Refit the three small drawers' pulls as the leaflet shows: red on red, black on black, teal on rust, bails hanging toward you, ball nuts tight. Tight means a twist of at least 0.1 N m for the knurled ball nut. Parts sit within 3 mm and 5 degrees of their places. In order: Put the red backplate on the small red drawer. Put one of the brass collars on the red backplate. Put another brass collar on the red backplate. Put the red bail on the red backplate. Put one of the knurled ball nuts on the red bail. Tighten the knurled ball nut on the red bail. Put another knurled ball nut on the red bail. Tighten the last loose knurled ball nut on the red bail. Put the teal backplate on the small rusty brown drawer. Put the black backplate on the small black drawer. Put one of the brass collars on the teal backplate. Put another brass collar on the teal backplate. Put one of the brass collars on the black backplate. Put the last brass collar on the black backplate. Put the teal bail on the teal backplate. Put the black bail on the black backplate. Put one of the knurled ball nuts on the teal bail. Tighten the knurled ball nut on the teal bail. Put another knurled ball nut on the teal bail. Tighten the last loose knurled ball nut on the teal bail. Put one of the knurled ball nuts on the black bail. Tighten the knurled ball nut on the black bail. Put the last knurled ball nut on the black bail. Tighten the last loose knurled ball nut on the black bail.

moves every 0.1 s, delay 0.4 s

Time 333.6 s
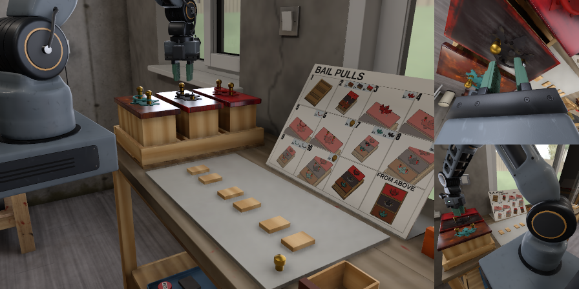C518 R472542533500600500599500485028e431448473

R521500435499471500500
R521500435499471500500
R521501435500471500500
R520504435499471500500
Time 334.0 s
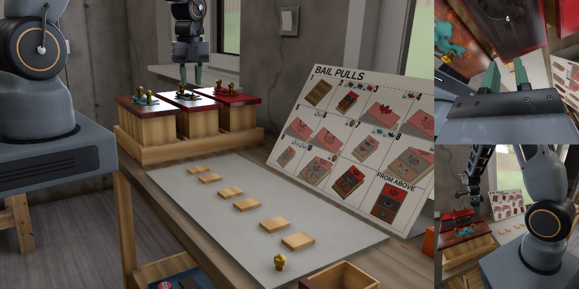C518 R480542507500600500597500526028e431442459

R520508437499471500500
R520513437499470500500
R520517438499471500500
R520519438499471499500
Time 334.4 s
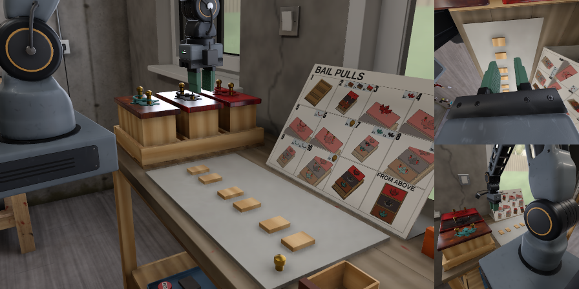C518 R487542483500600501581499559028e430438448

R520520441499471499500
R520521441499471500500
R519521439499471500500
R519521437499471499500
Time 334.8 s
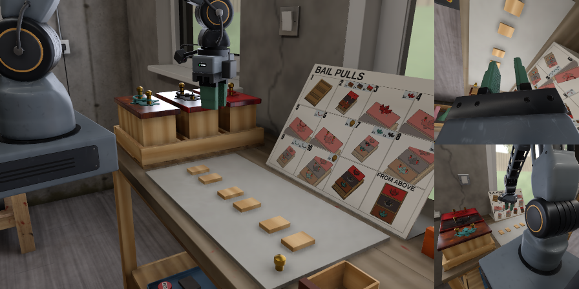C518 R495547453500600501544499590028e435439440

R520521436499471499500
R522521436499471500500
R523521436499471500500
R522520437499471500500
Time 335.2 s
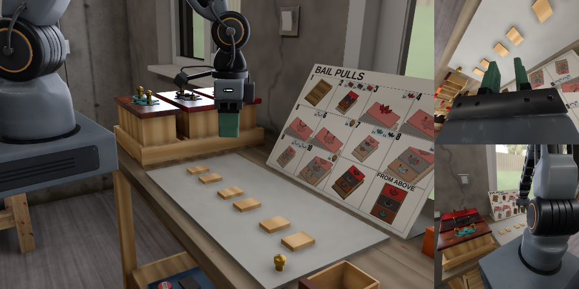C518 R503555428500600501504499600028e444444432

R520520438499471499500
R518523442499474499500
R515526452500478500500
R512527465499483500500
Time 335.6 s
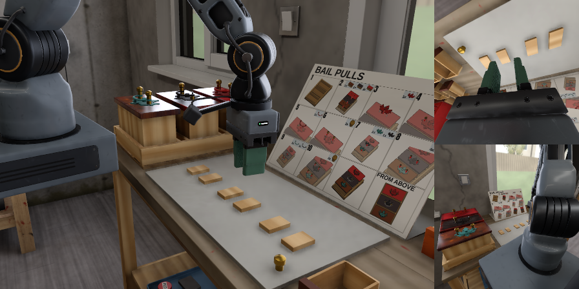C518 R511564402500600501463499593028e455453419

R509525480499490500500
R505519491499496499500
R502512497
R500505500
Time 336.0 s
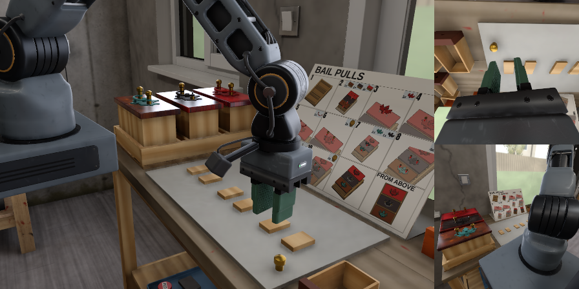C518 R517573378500600501431499573028e462465406

R500502501500500500500
hold
hold
hold
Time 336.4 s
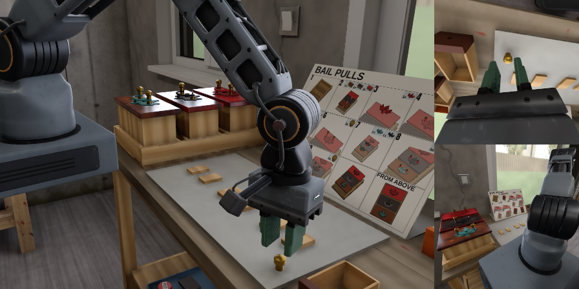C518 R519581373500600500425500566028e465472402

R499504501
R499509501
R499515501
R500517501
R499514501
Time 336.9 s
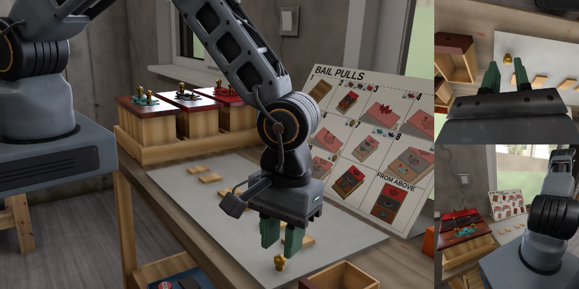C518 R519581373500600500425500566028e466473402

R500508500
hold
hold
hold
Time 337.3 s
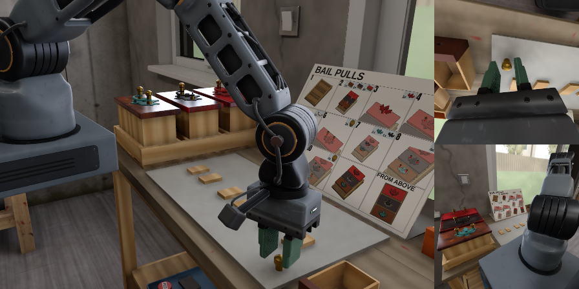C518 R519587373500600500425500566028e467476401

R500500500500500500472
hold
hold
hold
hold
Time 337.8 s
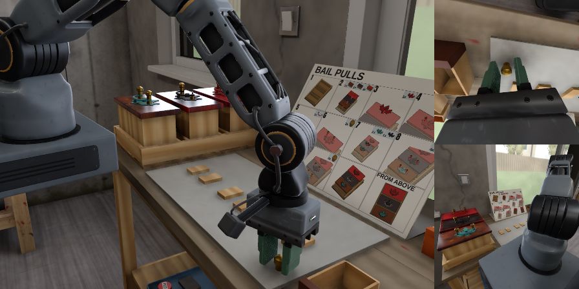C518 R519589373500600500425500566028e468477401

hold
hold
hold
hold
hold
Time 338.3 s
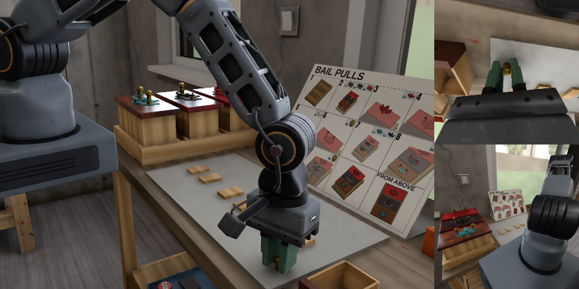C518 R519589373500600500425500566018e468477401

R500496500
R499491501500499500500
R497484508500496500500
R495478517500491500500
R492474531500483500500
R489475544500475500500
R487478554500470500500
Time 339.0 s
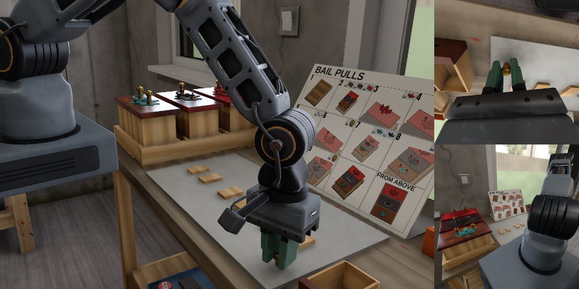C518 R519587374500600500424500565017e467476401

R487480559500468501500
R485479561500466501500
R483477561500466501500
R482477560501466500500
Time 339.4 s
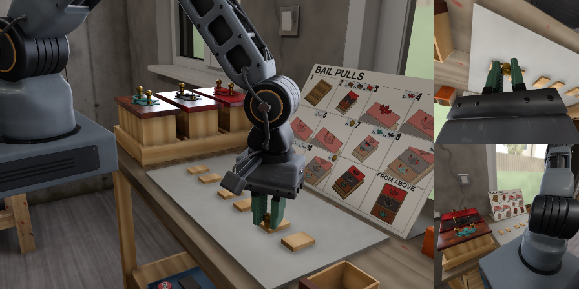C518 R516578385501600500411501547017e463465409

R482477560501466500500
R482478560501466501500
R481479561500467501500
R481479561500467500500
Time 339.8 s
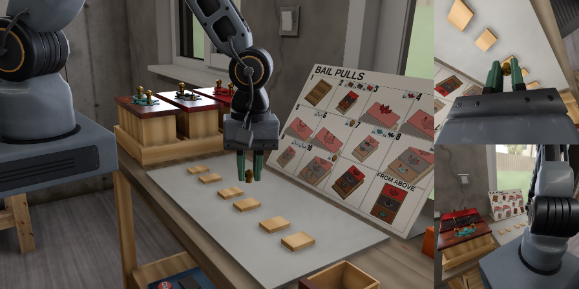C518 R510569410500600499400500501017e457454423

R482478561501466500500
R483478561501466501500
R484479559501466501500
R485479560500466500500
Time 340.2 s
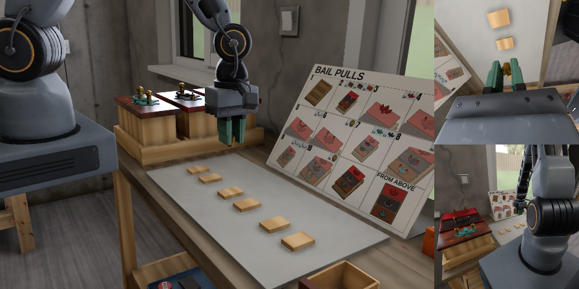C518 R502558438500600499414500449017e447445435

R485478561500466500500
R485480562501466501500
R484483563501466501500
R482488562501467500500
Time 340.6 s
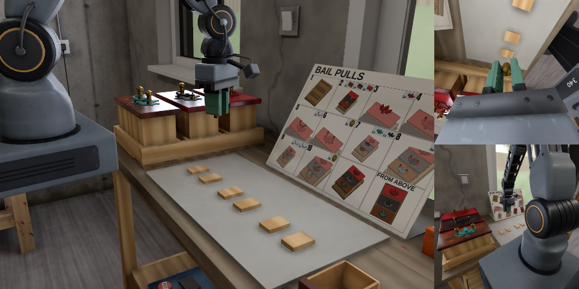C518 R495549463500600500449500414017e438441444

R481492562500466500500
R482495562500466501500
R484498561500467501500
R486501556501469500500
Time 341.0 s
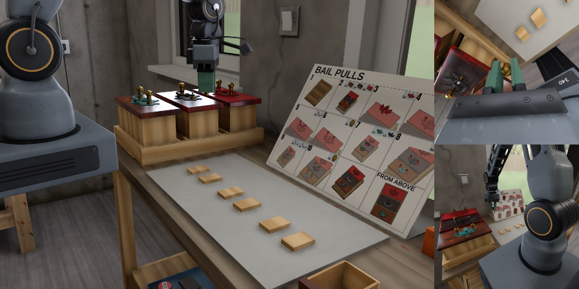C518 R490542486500600500488500401017e433440451

R488503546501472500500
R492505533501478500500
R495507520501486500500
R498508510501493500500
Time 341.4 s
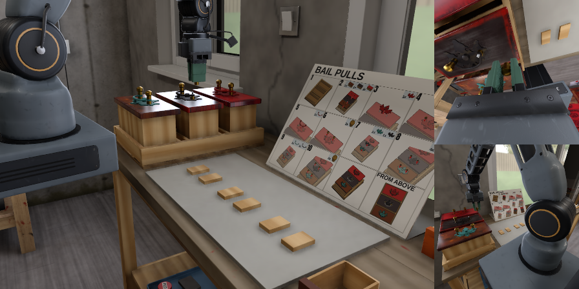C518 R482540514500600499541499409017e433443461

R499507503
R500504501
R500502500
R500501500
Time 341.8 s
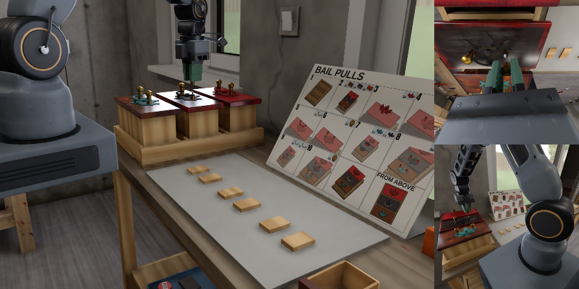C518 R479542526500600500564500423017e434447469

R500501500
hold
hold
hold
